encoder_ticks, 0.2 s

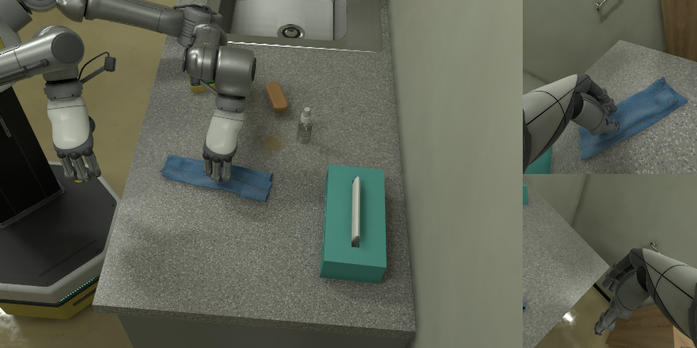R joints 113 25 -81 86 -100 101 -69, 562 85 157, 0 -1 -100, 87 -50 1, 58, tips 8 -12 132, 25 62 135, 7 61 135, -11 62 132. L joints 41 57 -16 106 82 -83 -13, 647 320 40, -1 1 -100, -60 80 1, 16, tips 15 -32 136, 25 -64 135, 7 -64 135, -11 -65 131. Torso joints 649. Camera 1247 -91 1003, -44 40 -81, 65 76 2
3334,2331,1131,3031,908,3194,1267,58,8,-12,132,25,62,135,7,61,135,-11,62,132,2509,2698,1862,3253,2981,1099,1905,16,15,-32,136,25,-64,135,7,-64,135,-11,-65,131,649

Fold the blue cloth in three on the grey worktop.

3334,2331,1131,3031,908,3194,1267,58,9,-13,133,25,62,135,7,61,135,-11,62,132,2509,2698,1862,3254,2981,1099,1905,11,16,-37,135,25,-64,136,7,-64,135,-11,-65,131,649
